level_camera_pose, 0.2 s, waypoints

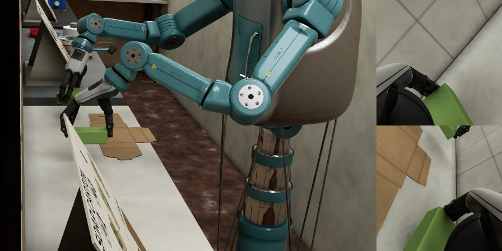R -320 484 1757, -21 98 4, -13 1 -99, 87, tips 15 -2 125, 21 102 125, 4 98 125. L -205 470 1381, -1 100 0, 100 1 9, 86, tips 15 2 125, 22 -100 126, 4 -97 126. Camera 549, 2 30 95, 100 -8 0
R420621689479598504487501401087t500500500i500500500m500500500 L449618595499600500600501509086t500500500i500500500m500500500

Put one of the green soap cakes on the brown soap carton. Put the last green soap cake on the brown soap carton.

R425617684480598506471500404072t501532499i499482503m500488500 L460615596500600500599500516071t501467499i499518503m500512500
